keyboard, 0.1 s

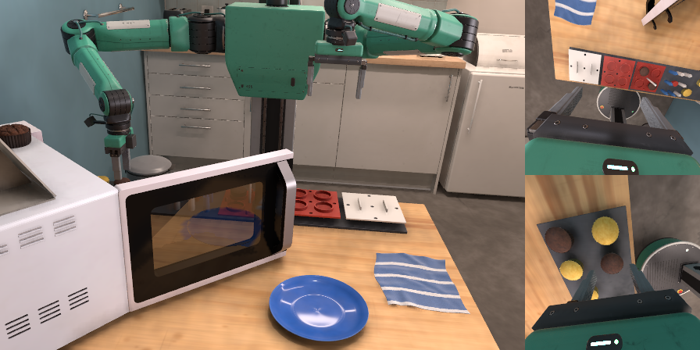R -395 568 1275, 1 100 0, 8 0 100, 63. L 191 274 1148, 0 100 0, -100 0 9, 110. Base. Camera 634, 2 41 91, 100 -4 0

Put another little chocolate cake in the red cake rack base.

-
